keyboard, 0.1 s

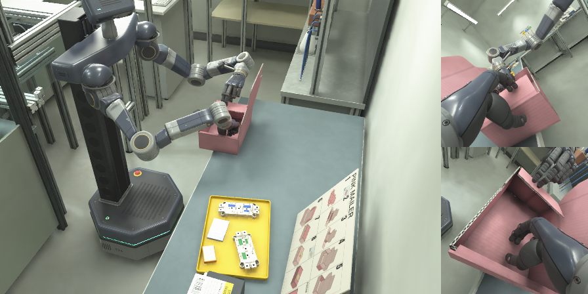R 19 1086 1346, 0 100 -4, 31 4 95, 27, tips 15 26 125, 24 67 125, 6 68 125, -10 40 66, -22 39 59. L 31 1015 1518, -20 82 -54, 27 58 77, 61, tips 15 -9 124, 24 -85 126, 6 -85 125, -10 -40 66, -21 -39 59. Base. Camera 1954, 0 64 77, 100 0 0

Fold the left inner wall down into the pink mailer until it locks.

R> z13 L> d2 f2 s1 i2 l1 x10 thumb 0 -6 0 index 0 5 0 middle 0 6 0
